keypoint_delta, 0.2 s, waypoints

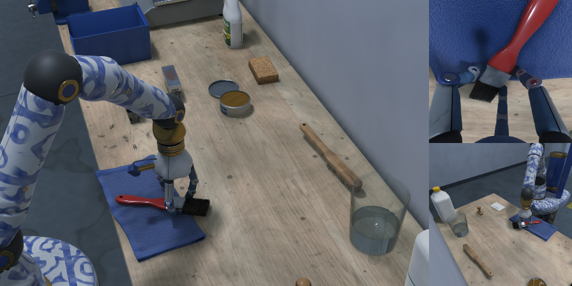R -129 1047 1103, 0 100 -1, 17 1 98, 49, tips 0 -40 148, 21 19 153, -23 20 153. Camera 1074, -2 63 78, 100 4 0

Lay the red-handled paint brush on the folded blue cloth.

R500502501503500514498500485t500532489i491483496m510483495
